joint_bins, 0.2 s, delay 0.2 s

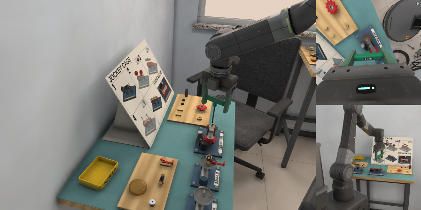R joints -13 30 89 0 60 -79, 525 41 154, 0 0 -100, -100 -3 0, 75. Torso joints 424. Base. Camera 152 750 635, 57 -63 -53, -74 -68 1

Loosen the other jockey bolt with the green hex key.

125 127 130 128 127 206 151 128 128 128 128
